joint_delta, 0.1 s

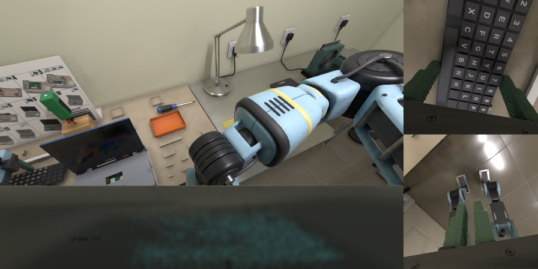R joints 100 14 -103 132 -100 81 -61, 227 -22 972, 0 0 -100, 0 -100 0, 11. L joints 95 87 -118 81 -84 56 -78, 310 647 848, 0 0 -100, 94 34 0, 84. Torso joints 503. Base. Head 0 54. Camera 105 0 1418, 58 0 -81, 0 -100 0

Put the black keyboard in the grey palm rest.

L500500500500500500500489 B500500500 E500500
